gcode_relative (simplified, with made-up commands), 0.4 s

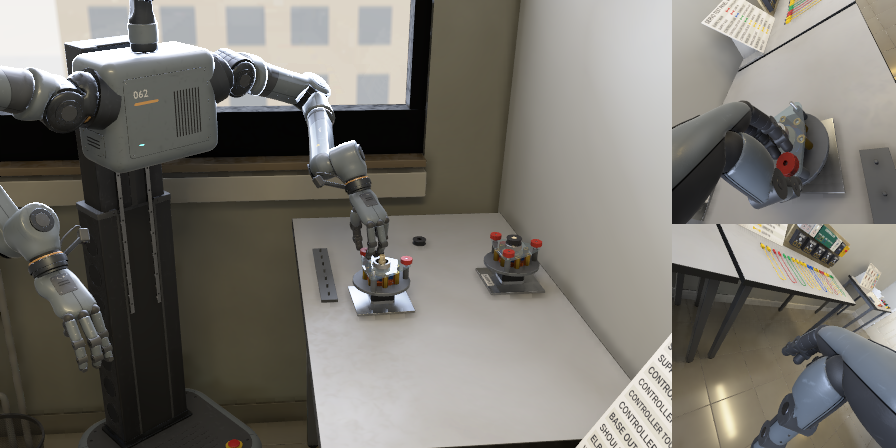R 442 -405 158, 0 0 -100, 100 0 0, 96, tips 17 -13 122, 29 106 123, 6 107 125, -18 107 121. L 457 304 115, -1 0 -100, -98 18 1, 32, tips 17 -23 123, 26 -71 125, 6 -72 124, -13 -40 66. Base. Camera 1541 -894 883, -64 65 -40, 71 71 1

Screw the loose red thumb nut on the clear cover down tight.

T2 G91 G1 X0.7 Y1.4 Z0.4 A0.1 B-0.1 C43.8 S26.3
T2 M100 (thumb) 0.0 -2.1 0.2
T2 M100 (index) 0.0 1.2 -0.5
T2 M100 (middle) 0.0 1.2 0.0
